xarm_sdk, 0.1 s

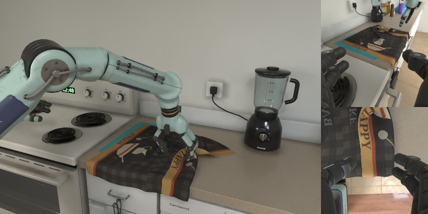R 673 -601 108, 29 -5 -95, -7 -100 3, 72, tips 0 -48 177, 15 47 178, -15 47 178. L 599 -31 202, 51 -82 -27, -85 -52 0, 110, tips 0 67 177, 15 -65 178, -15 -65 178. Camera -138 -862 569, 88 35 -32, 38 -93 1
right.set_servo_cartesian([672.9, -600.6, 108.1, 178.1, -17.2, -3.6])
right.set_gripper_position(404)
right.move_thumb(0.0, -47.7, 176.6)
right.move_index(15.2, 47.2, 178.1)
right.move_middle(-15.2, 47.0, 178.2)
left.set_servo_cartesian([599.0, -31.3, 201.7, -179.3, -74.5, -59.1])
left.set_gripper_position(613)
left.move_thumb(0.0, 67.1, 176.6)
left.move_index(15.2, -65.3, 177.9)
left.move_middle(-15.2, -65.3, 178.2)

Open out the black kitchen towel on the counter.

right.set_servo_cartesian([670.5, -598.9, 71.2, 178.6, -8.0, -1.2])
right.set_gripper_position(355)
right.move_thumb(0.0, -43.3, 176.6)
right.move_index(15.2, 42.1, 178.1)
right.move_middle(-15.2, 41.9, 178.2)
left.set_servo_cartesian([599.2, -31.5, 201.5, -179.4, -74.5, -59.0])
left.set_gripper_position(615)
left.move_thumb(0.0, 67.4, 176.5)
left.move_index(15.2, -65.7, 177.9)
left.move_middle(-15.2, -65.7, 178.2)
